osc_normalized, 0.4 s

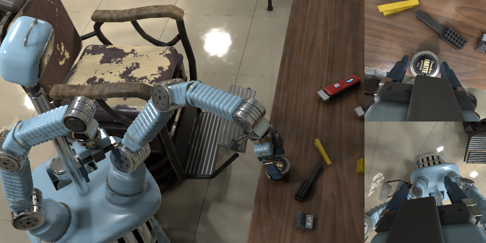R 307 60 172, 0 0 -100, 0 -100 0, 94. L 516 527 46, 22 26 -94, 74 -67 -1, 83. Camera 1297 -57 1283, -65 26 -72, 50 85 -15

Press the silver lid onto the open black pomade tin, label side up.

[-0.002, -0.001, 0.001, 0.000, 0.000, 0.000, -1.00, -0.008, -0.007, 0.049, 0.000, 0.000, 0.000, -1.00]
